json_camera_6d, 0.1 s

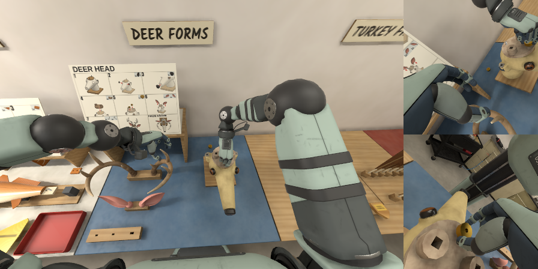R 105 116 582, 0 67 74, -9 74 -67, 11, tips 10 24 104, 13 55 105, 5 38 53, -8 36 47. L -136 62 477, 24 71 66, -38 69 -61, 41, tips 13 -13 105, 20 -66 105, 5 -66 105, -8 -34 55. Base. Head -3 48. Camera 750, 0 -66 -75
{"right": {"position": [0.105, 0.116, 0.582], "rotation": [0.996, 0.068, -0.057, -0.089, 0.741, -0.666], "gripper": 0.011, "thumb": [0.010, 0.024, 0.104], "index": [0.013, 0.055, 0.105], "middle": [0.005, 0.038, 0.053], "ring": [-0.008, 0.036, 0.047]}, "left": {"position": [-0.136, 0.062, 0.477], "rotation": [0.895, 0.102, -0.435, -0.377, 0.694, -0.613], "gripper": 0.041, "thumb": [0.013, -0.013, 0.105], "index": [0.020, -0.066, 0.105], "middle": [0.005, -0.066, 0.105], "ring": [-0.008, -0.034, 0.055]}, "base": [0.000, 0.000, 0.000], "head": [-0.054, 0.841]}

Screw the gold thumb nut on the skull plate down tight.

{"right": {"position": [0.105, 0.116, 0.581], "rotation": [0.970, 0.183, -0.161, -0.244, 0.720, -0.649], "gripper": 0.000, "thumb": [0.015, 0.043, 0.098], "index": [0.016, 0.039, 0.099], "middle": [0.005, 0.038, 0.053], "ring": [-0.008, 0.036, 0.047]}, "left": {"position": [-0.137, 0.062, 0.477], "rotation": [0.895, 0.101, -0.435, -0.377, 0.694, -0.613], "gripper": 0.041, "thumb": [0.012, -0.012, 0.105], "index": [0.019, -0.066, 0.105], "middle": [0.005, -0.066, 0.105], "ring": [-0.008, -0.034, 0.055]}, "base": [0.000, 0.000, 0.000], "head": [-0.054, 0.841]}
